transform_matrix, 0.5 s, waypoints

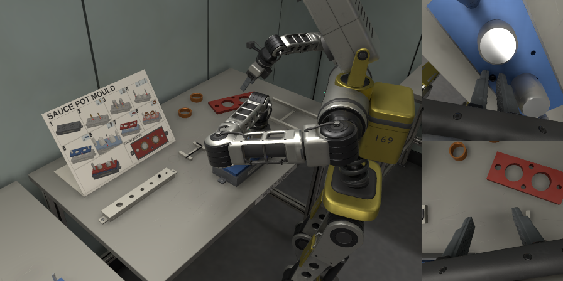R 419 -302 185, 46 -10 -88, -21 -98 0, 60. L 309 -34 67, 0 -1 -100, 39 -92 0, 14. Base. Camera 76 1055 944, 28 -75 -60, -94 -35 1
right matrix: 0.862 -0.215 0.460 0.419 -0.190 -0.977 -0.101 -0.302 0.471 -0.001 -0.882 0.185; gripper: 0.060
left matrix: 0.923 0.385 -0.002 0.309 0.385 -0.923 -0.006 -0.034 -0.004 0.005 -1.000 0.067; gripper: 0.014
base: 0.000 0.000 0.000

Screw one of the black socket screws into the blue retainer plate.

left matrix: 0.594 0.805 -0.002 0.310 0.805 -0.594 -0.002 -0.034 -0.002 0.000 -1.000 0.067; gripper: 0.000
